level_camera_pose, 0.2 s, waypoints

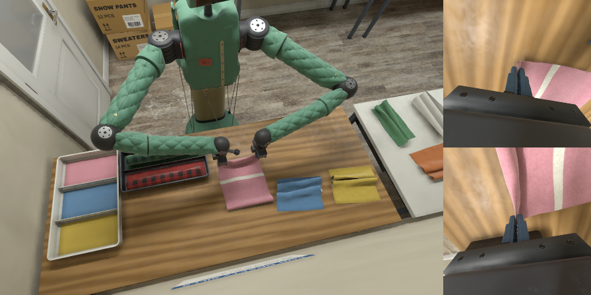R 2 1209 486, 0 100 0, 21 0 -98, 4. L 212 1211 529, 0 100 0, 21 0 -98, 4. Base. Camera 1272, 1 90 43, 100 -1 0
R500802371500600500521500402004 L553803382500600500521500402004 B500500500

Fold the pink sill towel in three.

R500803372500600500520500402004 L553804383501600500520500402004
